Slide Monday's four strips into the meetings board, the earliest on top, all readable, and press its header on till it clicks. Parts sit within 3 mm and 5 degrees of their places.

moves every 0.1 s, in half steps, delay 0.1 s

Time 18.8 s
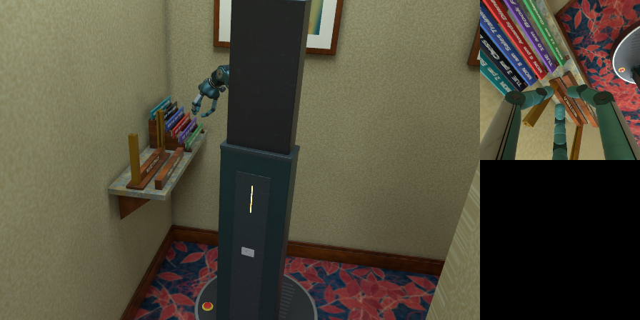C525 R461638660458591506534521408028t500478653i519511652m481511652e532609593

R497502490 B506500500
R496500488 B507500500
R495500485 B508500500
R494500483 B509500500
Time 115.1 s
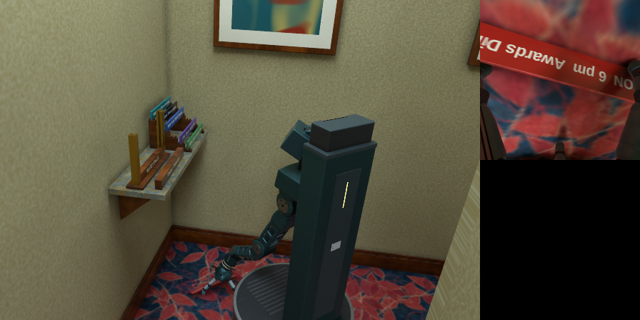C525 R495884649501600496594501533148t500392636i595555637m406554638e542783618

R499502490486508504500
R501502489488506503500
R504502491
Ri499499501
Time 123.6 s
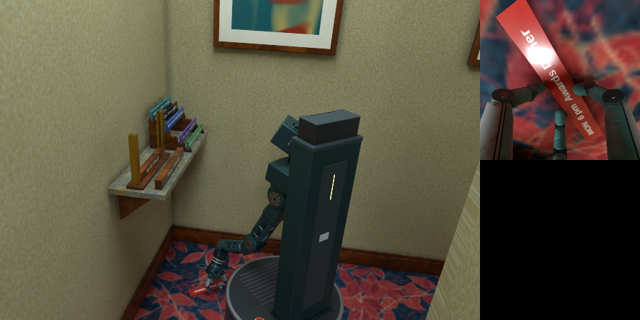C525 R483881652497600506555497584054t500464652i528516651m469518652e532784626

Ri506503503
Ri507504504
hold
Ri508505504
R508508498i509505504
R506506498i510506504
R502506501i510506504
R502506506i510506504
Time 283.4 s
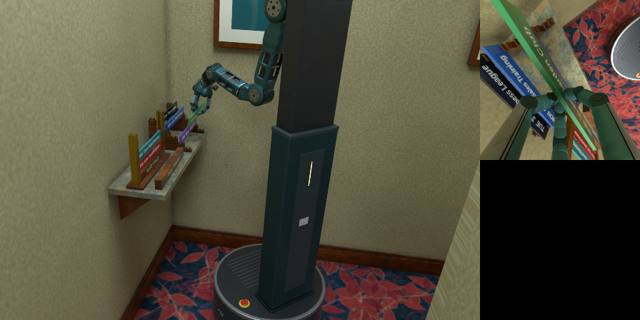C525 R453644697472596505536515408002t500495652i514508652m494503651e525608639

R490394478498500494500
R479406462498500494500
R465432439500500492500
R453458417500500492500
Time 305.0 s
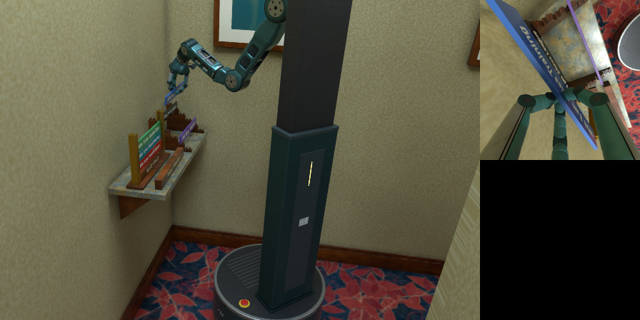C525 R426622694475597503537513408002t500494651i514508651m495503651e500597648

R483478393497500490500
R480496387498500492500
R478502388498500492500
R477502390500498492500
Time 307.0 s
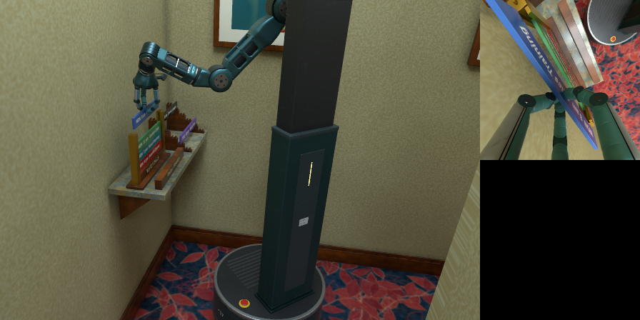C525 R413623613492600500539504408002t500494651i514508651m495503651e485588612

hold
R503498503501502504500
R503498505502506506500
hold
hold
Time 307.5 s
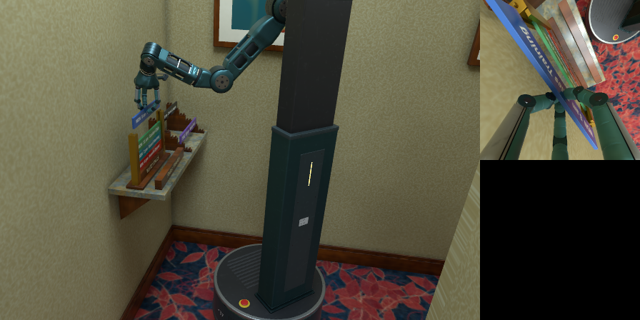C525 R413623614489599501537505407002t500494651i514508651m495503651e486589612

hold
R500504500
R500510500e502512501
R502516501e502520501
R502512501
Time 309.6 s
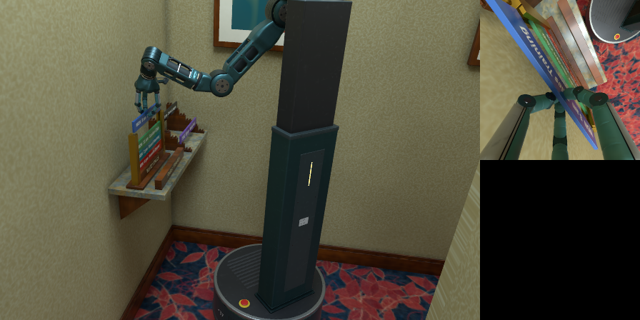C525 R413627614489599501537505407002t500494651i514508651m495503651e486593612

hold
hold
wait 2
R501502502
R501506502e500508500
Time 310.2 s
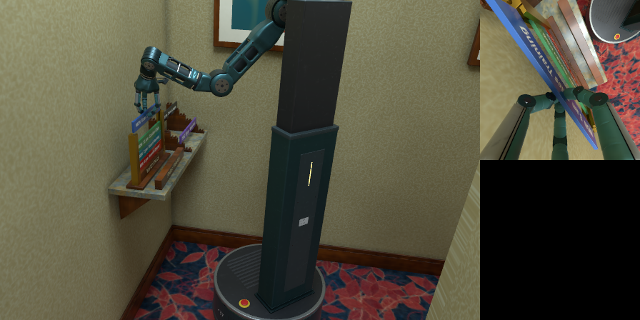C525 R413627614489599501537505407002t500494651i514508651m495503651e486593612

hold
R500502500
hold
hold
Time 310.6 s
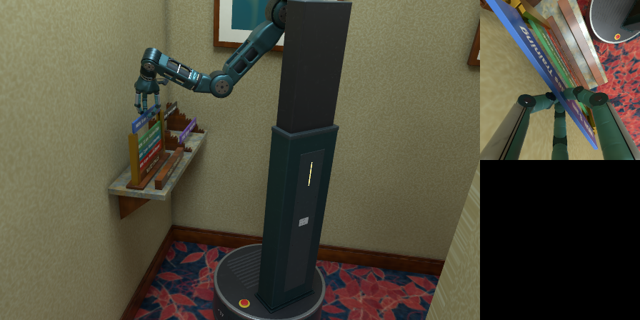C525 R413628614489599501537505407002t500494651i514508651m495503651e486594612

hold
R502504499e500508500
R502518499e500520500
R500530500e500532500
R500532500e500534500
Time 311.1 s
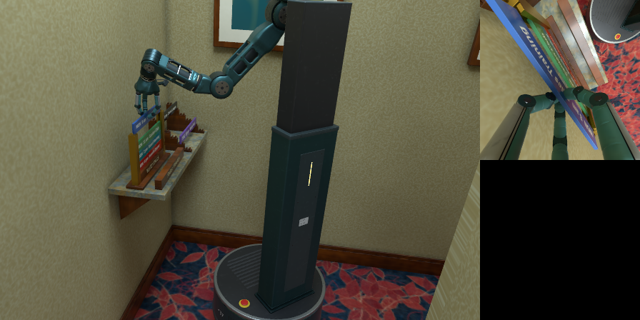C525 R413630614489599501537505407002t500494651i514508651m495503651e486597612

R500522500e500524500
hold
hold
hold
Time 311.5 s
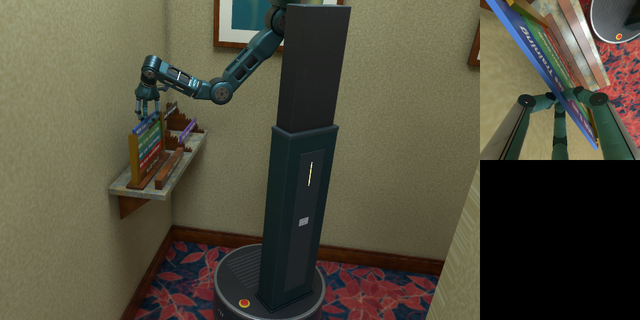C525 R413634614489599501537505407002t500494651i514508651m495503651e486600612

hold
R501500502
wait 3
R502500499
R500504500
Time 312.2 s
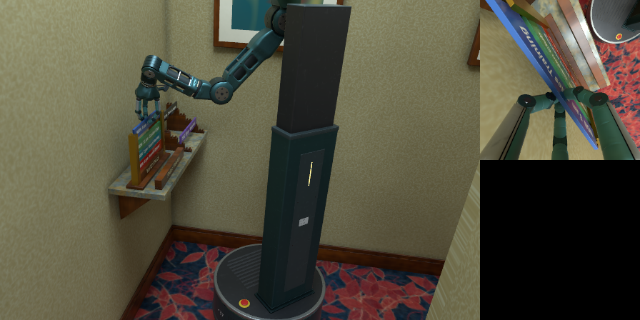C525 R413634614489599501537505407002t500494651i514508651m495503651e486600612

R500506500e500508500
hold
hold
hold
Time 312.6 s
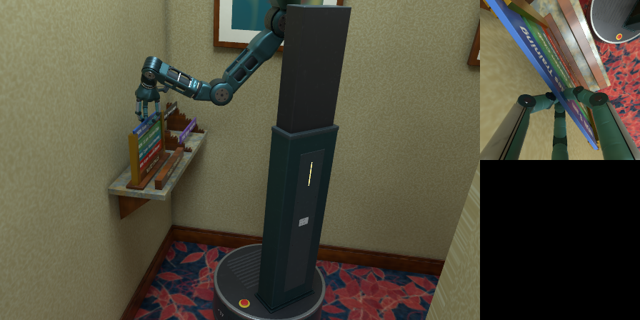C525 R413635614489599501537505407002t500494651i514508651m495503651e486602612

hold
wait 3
R502502499
R502504499
R500506500e500508500
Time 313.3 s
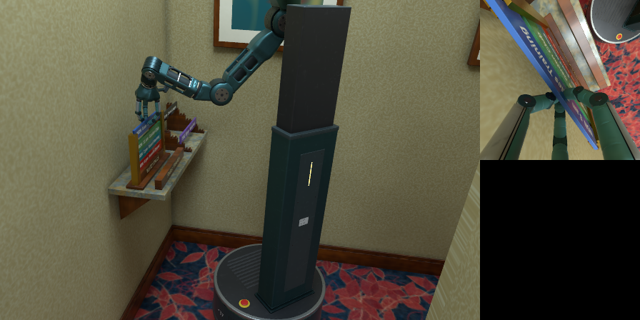C525 R413635614489599501537505407002t500494651i514508651m495503651e486602612

hold
hold
hold
hold
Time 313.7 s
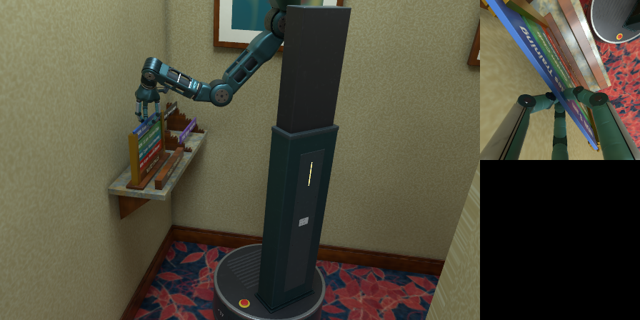C525 R413636614489599501537505407002t500494651i514508651m495503651e486602612

R502502499
R502508499e502508499
R500516500e500516500
R500516500e500518500
hold
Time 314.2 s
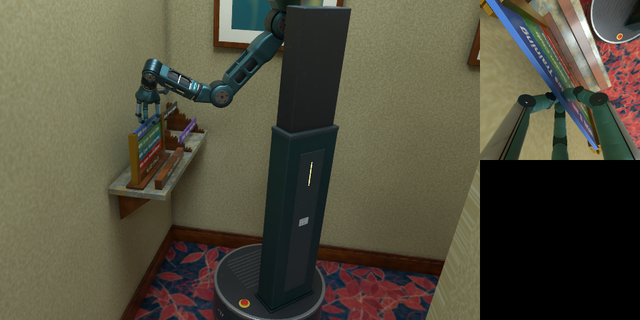C525 R413638614489599501537505407002t500494651i514508651m495503651e486605612

hold
hold
hold
Rt500521486i472484479m527484476
Rt500510493i481489488m515491487
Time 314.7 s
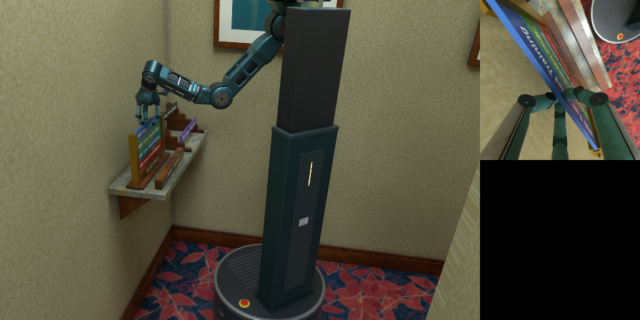C525 R413638614489599501537505407002t500494651i514508651m495503651e486605612

Rt500494500i496498498m497502498
Rt500486502i504502501m488507501
Rt500487502i504502501m487507502
Rt500490502i504502501m488507503
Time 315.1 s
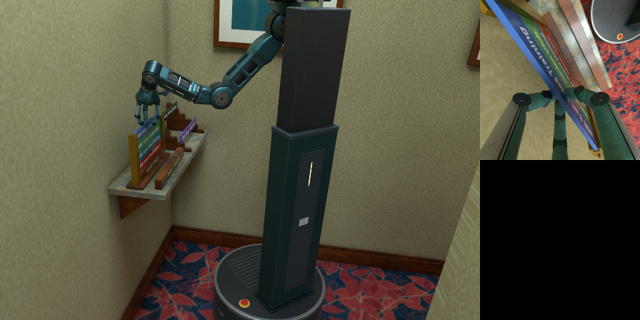C525 R413639614489599501537505407018t500482652i516509652m486508652e486605612

Rt500497500m495503501
Ri501500500m499501500
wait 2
R500496500
R500486500e500486500
R500468500e500468500
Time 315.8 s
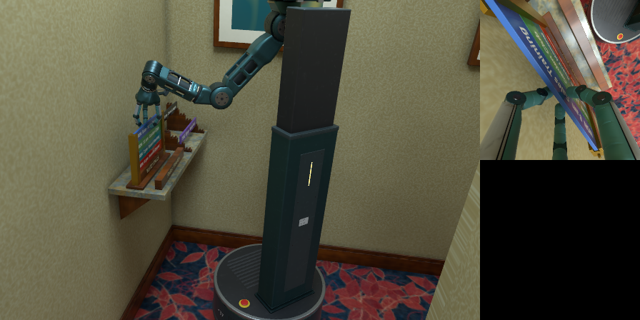C525 R413638614489599501537505407025t500479652i518510652m482511652e486604612

R500452500e500456500
R500446500e498454501
R500450500e498456501
R500456500500502500500e500458500
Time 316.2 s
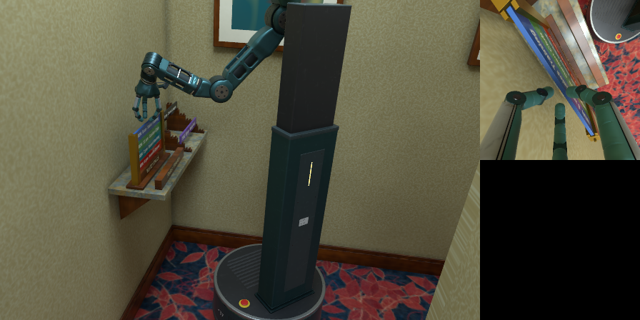C525 R413628614489599501537505407025t500479652i518510652m482511652e486595612

R500466500e502460501
R500480500e504468501
hold
hold
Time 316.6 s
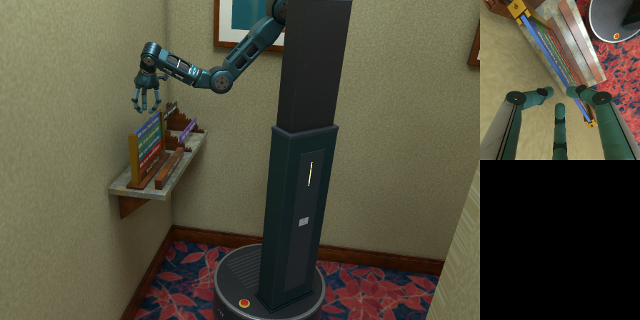C525 R413623614489599501536505407025t500479652i518510652m482511652e486589612

hold
hold
R526500503t500498500i501501500m499500500
R554508508t500493500i506503500m494503500
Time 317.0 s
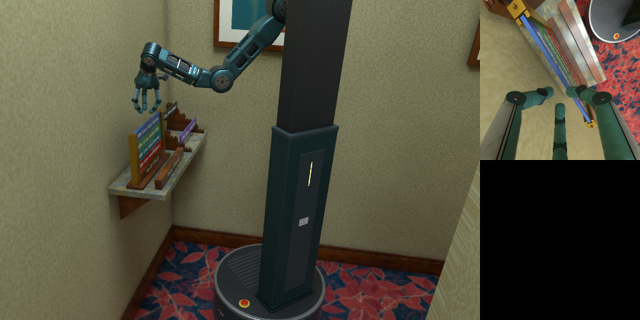C525 R413623614489599501536505407025t500479652i518510652m482511652e487590612

R575534515502498501500t500488500i511506500m490506500
R576560519503498503500t500487500i512507500m488507500
R565584520505498505500
R549598520508498506500
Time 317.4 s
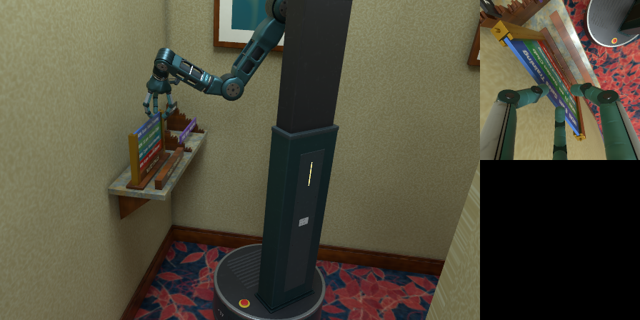C525 R428631617487599503537507407050t500467652i528516652m472516652e503601616

R532606518508496506500
R523608517508496506500
R513604517508496506500
R508598521505498505500
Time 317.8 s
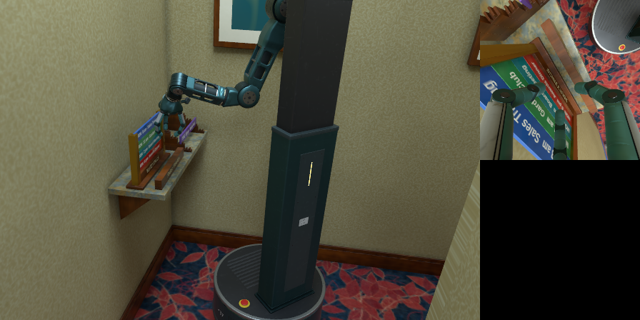C525 R434653621483598508539514409056t500464652i531518652m469518653e515606619

R507576519503498505500
R508552512503498503500
R505526505
hold
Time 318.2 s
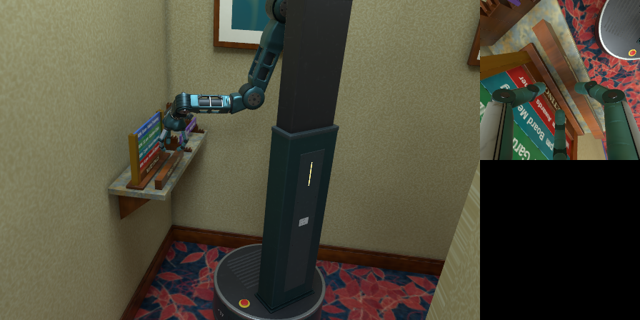C525 R435667624480598510540517410056t500464652i531518652m469518653e517606620

hold
hold
hold
R500516484496500501500
R497530466492500502500
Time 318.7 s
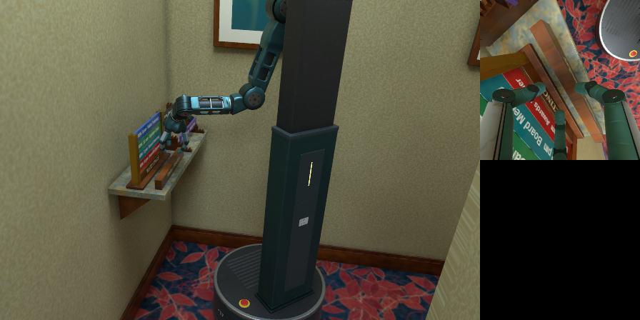C525 R435667624480597510540518410056t500464652i531518652m469518653e517606620

R495540458490500501500
R494542462490500501500
R497540474492500502500
R500536485494500502500
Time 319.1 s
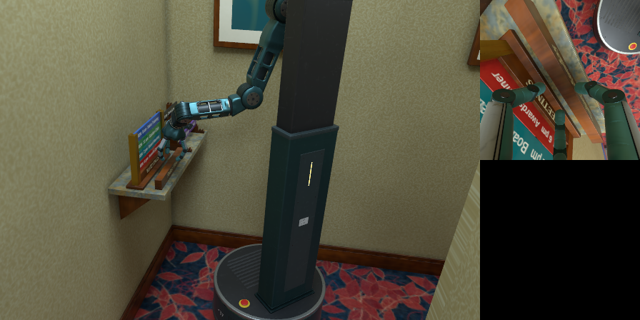C525 R434676616479598504539512409056t500464652i531518652m469518653e514605618

R500532494
R501528498
R501518498
hold
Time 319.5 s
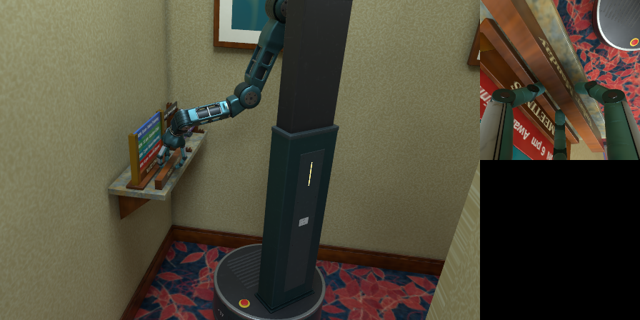C525 R435682614479598502539511409056t500464652i531518652m469518653e512605617

R500500500
hold
Rt500505500i495497500m505497500
Rt500511500i491495500m509495500
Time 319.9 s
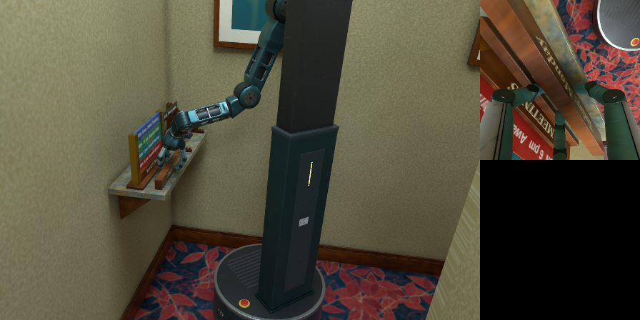C525 R435682614479598502539511409056t500464652i531518652m469518653e512605617

Rt500508498i490494497m510494497
Rt500501500i499499500m501499500
Rt500503500i501500500m503498500
Rt500511497i486492495m513492495
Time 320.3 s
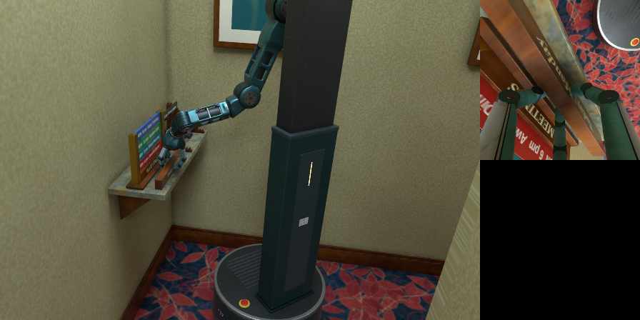C525 R435683614479598502539511409042t500471652i526515652m475514652e512605617

Rt500523490i471483484m528484484
Rt500529483i461478473m536479474
Rt500519490i467481480m525486483
Rt500508496i471483484m515491491
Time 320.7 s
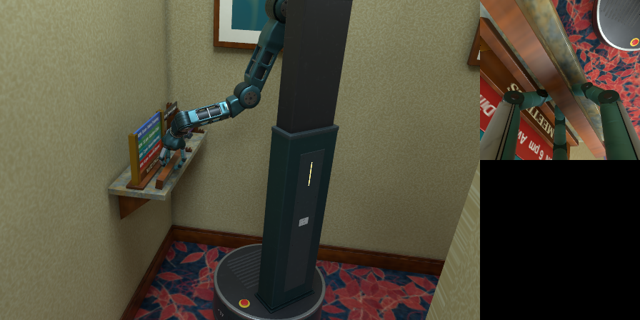C525 R435682614479598502539510409024t500486646i527516652m487508647e512605617

Rt500501500i473484486m510495494
Rt500499501i475486488m508497496
Rt500498502i477487490m506498498
Rt500497502i479488491m505500499
Rt500496502i480489492m504501499
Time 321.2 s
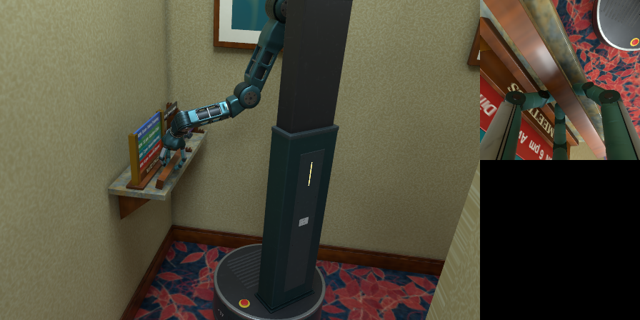C525 R435682614479598502539511409025t500485648i527516653m487508648e512605617

Rt500495502i483491493m502503500
Rt500495502i485492495m500504501
R500488500t500496501i487493495m498505501
R498466499t500499500i485492494m501504500
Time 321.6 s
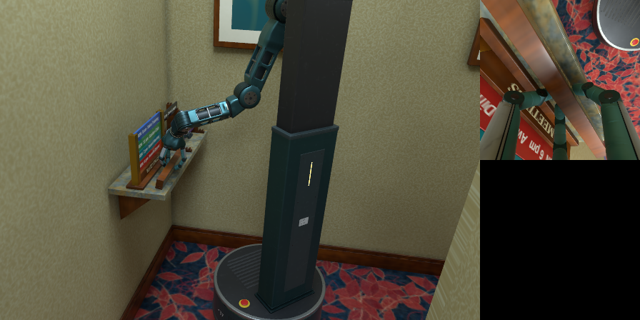C525 R435682614479598502539510409030t500479650i527515653m485509649e513605617

R496438499500500500500t500504498i485491494m504498498
R498414499501500498500t500508496i480489491m510494495
R501402498501500496500t500511495i477487489m513492493
R499394498498500494500i476486488
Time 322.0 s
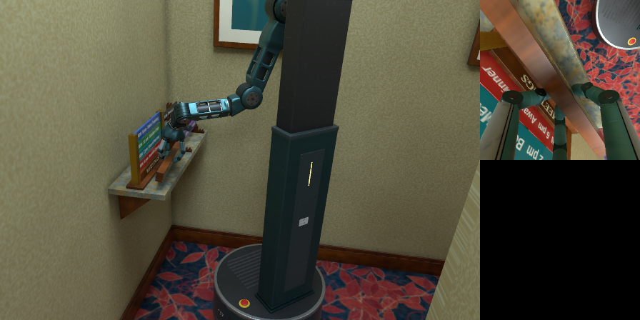C525 R434669614480598502539510409029t500479649i526515652m484509649e515606618

R497390497498502492500m512493493
R496388493500502492500t500507497i477487489
R497386488500500494500t500506498i478487490m510494495
R497384488500500494500t500505498i479488490m509495495
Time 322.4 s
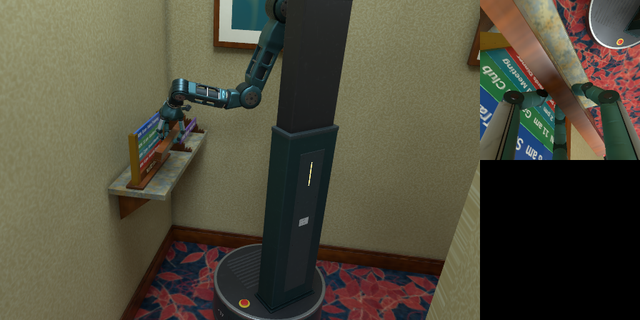C525 R434647613484599502539508408028t500482649i526515652m485509649e511604616

R489390491500502492500i479488491
R473402493500502492500t500504498i480489491m508496496
R454428498498502492500i481489492m507496497
R436458507498500492500t500503499i482489492m506496497
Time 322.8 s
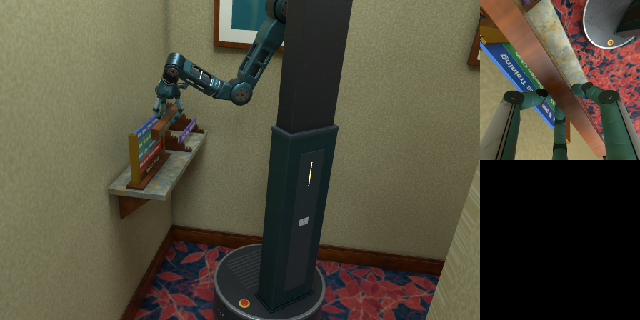C525 R431626611489599502539506408028t500481649i526515653m485509649e499598613

R425482512499500490500
R423492515500502492500m506497497
R437502511498502494500t500503499i483490493
R458512507t500502499m505497498
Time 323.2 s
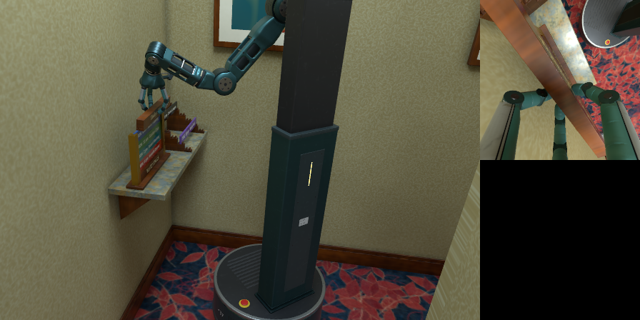C525 R416622613495600501538502408028t500481649i526515653m485509649e485588612

R478514502500500500500i484491494m504498498
hold
Rt500501499i485491494
hold
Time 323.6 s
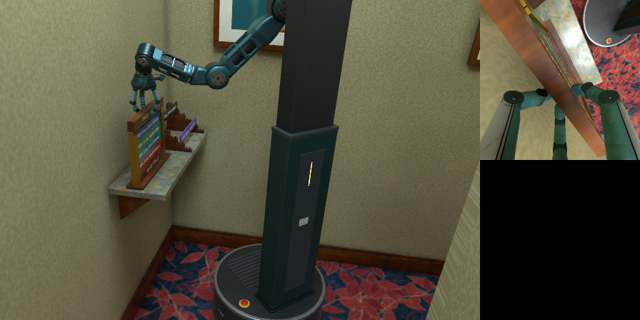C525 R412625614496600500538502407029t500481649i526515653m485509649e483586612

hold
Rt500503499i483490493m506497497
Rt500505498i481489491m507496496
Ri480489491m508495496
Rm507496496
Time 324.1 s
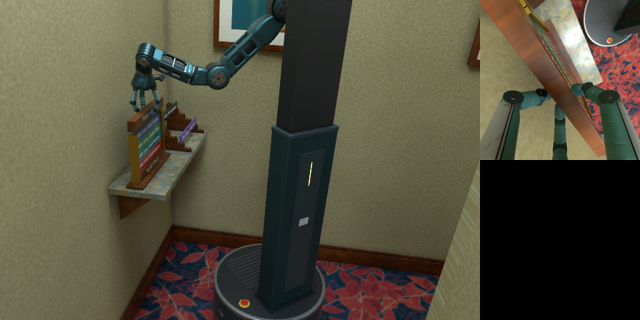C525 R412625614496600501538502407028t500481649i526515653m485509649e483586612

R502500499499500498500
R501504498498502492500
R501504498497504490500
hold
hold
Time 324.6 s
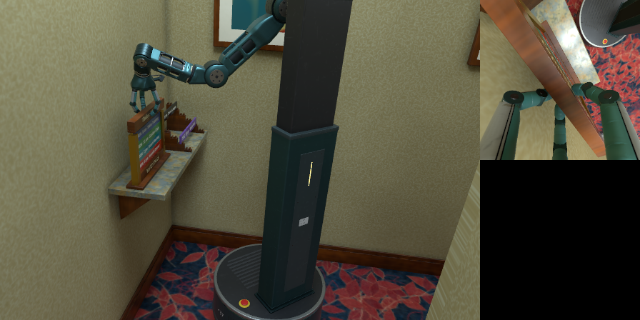C525 R412626613501600499536499407028t500481649i526515653m485509649e481584612

hold
hold
hold
hold
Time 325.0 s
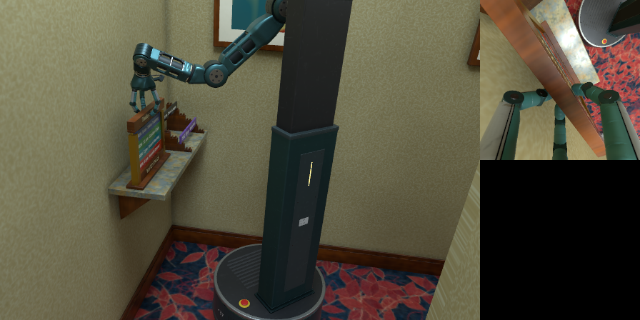C525 R413626613501600499536499407028t500481649i526515653m485509649e481584612

hold
hold
R499498498
hold
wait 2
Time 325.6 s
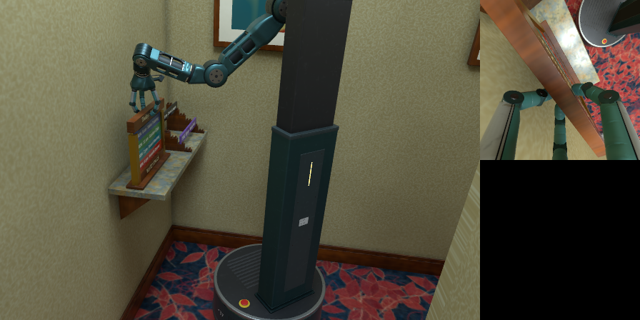C525 R412626613501600499536499407028t500481649i526515653m485509649e481584612

hold
hold
hold
hold
hold
R499500502
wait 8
R502504499
R502512499
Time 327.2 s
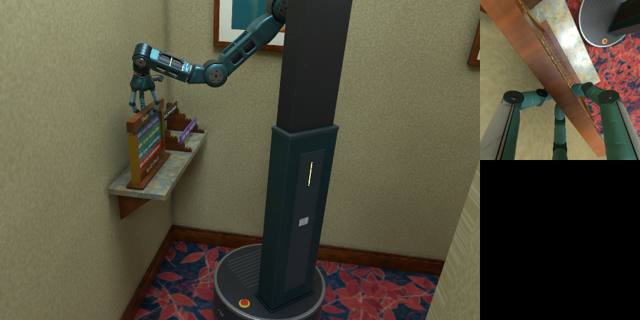C525 R412626613500600499536499407028t500481649i526515653m485509649e481584612

R502516501
R501514502
R501510502
R500510500
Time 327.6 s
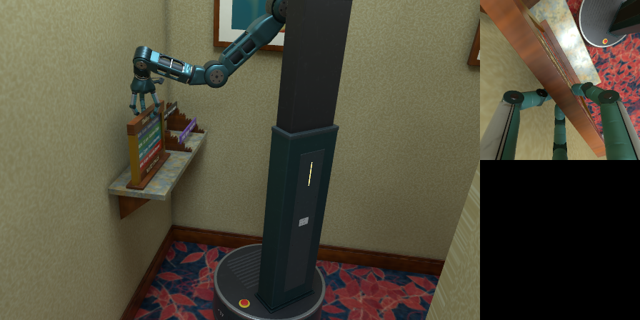C525 R412629613501600499536499407028t500481649i526515653m485509649e481585612

Rt500505498m508495496
Ri480488491
Ri479488490m509495495
hold
Rt500506497
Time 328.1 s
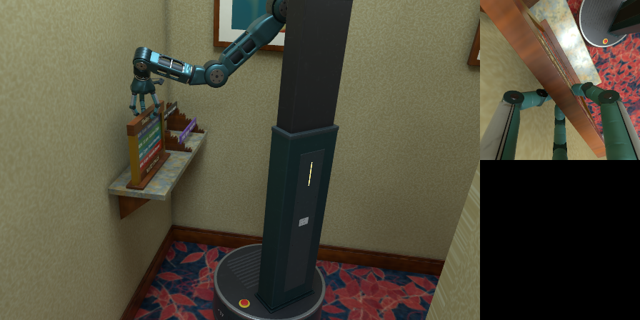C525 R412629613501600499536499407027t500482649i526515652m485509648e481584612

Ri478487490m510494495
R500506500t500507497i477487489
R500504500
R500500500
R500496500
R500494500
hold
R500494500t500506497i478487490
